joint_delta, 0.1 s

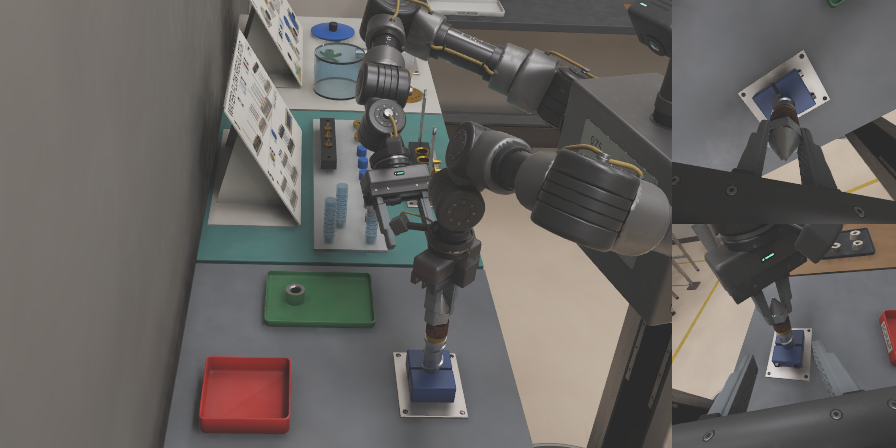R joints 109 42 -107 122 -23 16 -89, 458 -46 1078, -1 82 -57, 100 2 0, 60. L joints 119 12 -106 113 -70 22 130, 450 78 1021, 0 0 -100, -87 -49 0, 30. Torso joints 703. Camera 949 1050 1900, -26 -79 -56, -96 28 5

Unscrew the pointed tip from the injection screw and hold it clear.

R500501500500500501500500 L491499512492485504774471
